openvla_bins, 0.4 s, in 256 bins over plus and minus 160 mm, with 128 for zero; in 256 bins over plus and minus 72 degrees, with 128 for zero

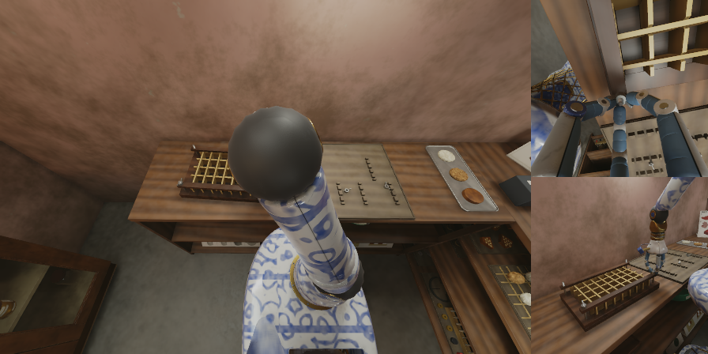R 28 45 726, 0 54 84, 70 -60 39, 10, tips 0 -14 146, 19 8 147, -3 2 141. Base. Head 0 57. Camera 728, 0 -54 -84

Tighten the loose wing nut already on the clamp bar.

126 131 126 128 149 160 0 128 129 128 125 128 126 129 127 127 128 128 128 128 128
